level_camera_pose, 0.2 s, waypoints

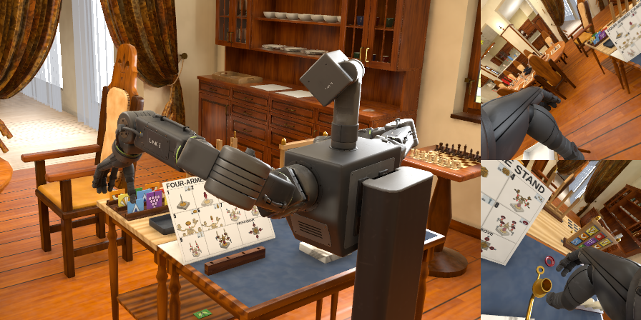R 275 691 2005, 5 100 1, -26 1 97, 37, tips 13 15 104, 20 65 105, 5 64 106, -9 34 52, -18 33 48. L -263 442 1201, 0 100 0, 71 0 -70, 81, tips 13 10 103, 18 -89 104, 3 -90 105, -11 -90 102, -24 -88 86. Base. Camera 918, 1 28 96, 100 -3 0
R569673751505600501474501597037t500500500i500500500m500500500r500500500l500500500 L434611550500600500571500430081t500500500i500500500m500500500r500500500l500500500 B500500500

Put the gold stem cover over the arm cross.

R569672751505600500474501597038i499500501m500499500r500500502l501500501 B501501500
